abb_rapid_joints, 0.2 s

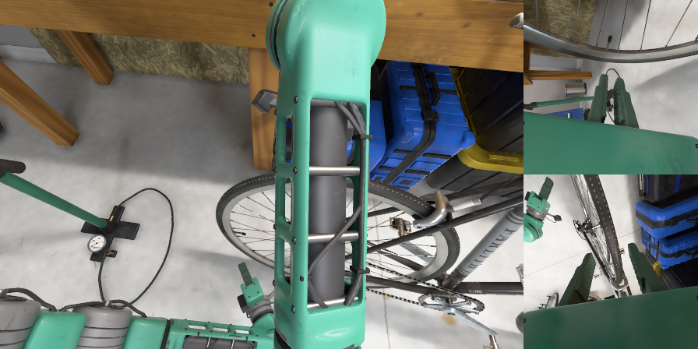R joints -41 29 78 12 107 149 35, 478 116 725, 20 -9 -98, 86 50 13, 55. L joints -56 -21 32 57 74 138 162, 280 154 294, 35 84 -41, -18 -37 -91, 12. Torso joints 49. Base. Camera 248 42 1092, 34 30 -89, 66 -75 0
T_ROB_R: MoveAbsJ [-40.9,28.9,78.1,11.9,106.7,149.1,34.9], vmax, fine, tool0;
T_ROB_R: g_MoveTo 55.0;
T_ROB_L: MoveAbsJ [-55.7,-21.4,32.5,57.1,74.1,137.8,161.6], vmax, fine, tool0;
T_ROB_L: g_MoveTo 11.6;
Set_torso [48.6];
Set_base [0.0,0.0,0.0];

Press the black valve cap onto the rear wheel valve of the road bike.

Stop;
